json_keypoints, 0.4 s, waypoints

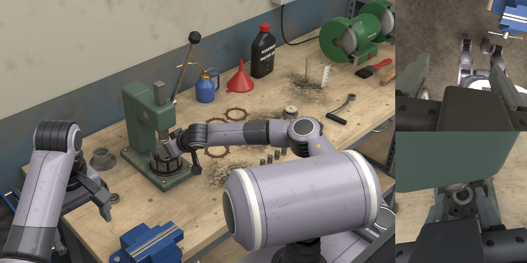R 718 -200 106, 72 0 -69, 0 -100 0, 44. L 376 251 375, 0 0 -100, 0 -100 0, 94. Camera -240 466 1049, 62 -51 -60, -65 -76 -3
{"right": {"points": [631.3, -199.9, 189.6, 717.8, -168.1, 106.3, 717.7, -232.1, 106.4]}, "left": {"points": [376.2, 251.7, 495.4, 376.0, 194.3, 375.5, 376.0, 308.3, 375.2]}}

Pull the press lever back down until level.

{"right": {"points": [552.0, -214.3, 297.0, 645.3, -181.9, 221.7, 645.4, -245.9, 221.6]}, "left": {"points": [376.0, 251.7, 495.5, 375.9, 194.3, 375.6, 375.9, 308.3, 375.3]}}
